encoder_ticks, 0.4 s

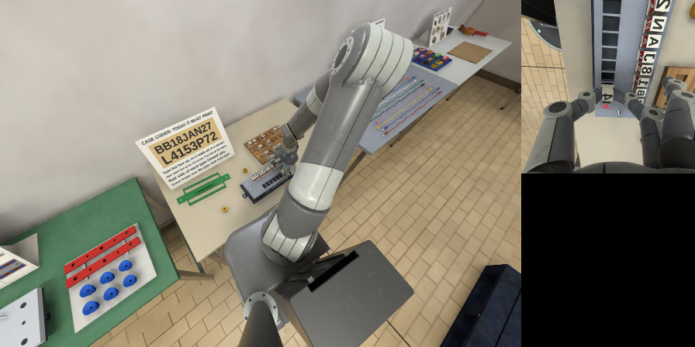R joints 62 33 27 129 -44 28 -20, 384 -246 89, 1 0 -100, 99 13 1, 15, tips 0 -21 175, 30 99 175, 0 17 178, -30 94 176. Torso joints 898. Base. Camera 1 121 872, 46 -26 -85, -50 -87 0
2757,2423,2360,3520,1553,2370,1826,15,0,-21,175,30,99,175,0,17,178,-30,94,176,898,0,0,2048

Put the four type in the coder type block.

2751,2430,2354,3516,1549,2368,1830,0,0,-13,173,30,99,175,0,3,173,-30,94,176,898,0,0,2048
